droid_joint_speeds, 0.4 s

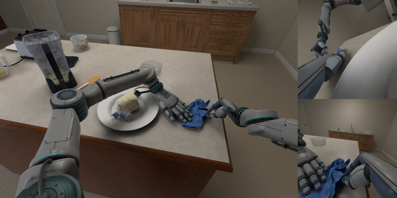R joints 124 12 40 90 -124 -1 119, 612 105 944, -4 58 -82, 95 26 14, 0, tips 15 40 123, 17 52 120, 6 36 85, -8 30 74, -17 31 66. L joints 81 59 92 72 -13 -94 -63, 549 248 876, -1 -24 -97, 8 97 -24, 27, tips 56 -104 74, 27 -141 91, 4 -149 97, -18 -142 92, -39 -121 81. Torso joints 757. Camera 117 49 1419, 59 44 -68, 59 -81 0

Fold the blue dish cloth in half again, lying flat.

[-0.24, 0.20, 0.21, -0.08, -0.29, 0.12, -0.35, 1.00, 0.000, 0.002, -0.002, 0.000, -0.003, -0.002, 0.002, -0.002, -0.005, 0.001, -0.003, -0.010, 0.000, -0.003, -0.010, 0.00, 0.00, 0.00, 0.00, 0.00, 0.00, 0.00, 0.71, 0.000, 0.000, 0.000, 0.000, 0.000, 0.000, 0.000, 0.000, 0.000, 0.000, 0.000, 0.000, 0.000, 0.000, 0.000, 0.000]
